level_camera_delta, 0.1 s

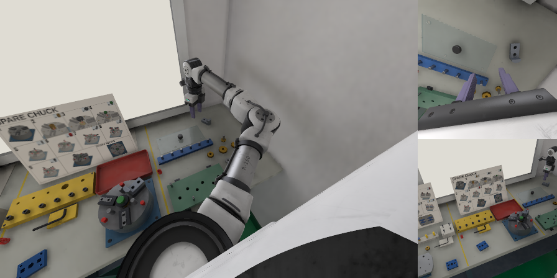R -65 455 586, 0 100 -1, 49 1 87, 50. Base. Head -26 49. Camera 1454, 0 75 66, 100 0 0

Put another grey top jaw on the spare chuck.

R516510530501512500500 B500500500
